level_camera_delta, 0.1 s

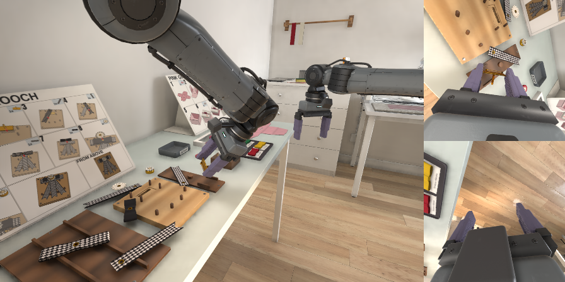R 354 270 795, 0 100 0, 98 0 18, 94. L -19 275 569, -61 77 17, -31 -44 84, 49. Base. Camera 344, 0 34 94, 100 1 0

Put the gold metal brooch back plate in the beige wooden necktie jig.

R500500500 L482499489515496496496 B500500500
